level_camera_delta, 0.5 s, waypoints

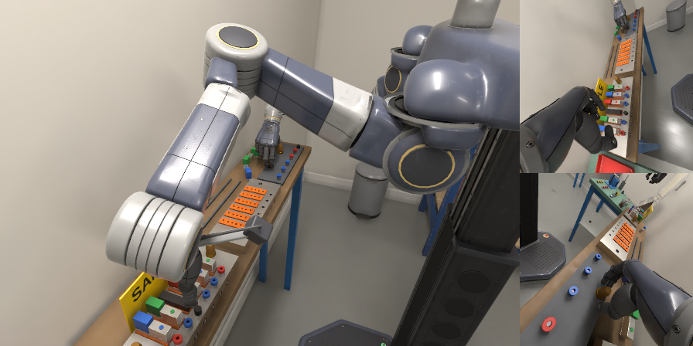R 51 556 992, 0 100 0, -27 0 -96, 32, tips 15 23 124, 24 70 125, 6 70 125, -10 40 66, -21 39 60. L -102 404 324, 0 100 0, 24 0 -97, 18, tips 17 -23 106, 17 -70 107, 6 -44 74, -10 -40 66, -21 -39 60. Base. Camera 581, 1 52 85, 100 -2 0

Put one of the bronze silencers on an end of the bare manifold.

R500500500500500500482t500508500i500490500m500490500r500500500l500500500 L500500500500500500501t500501501i500500500m500500500r500500499l500500500 B500500500
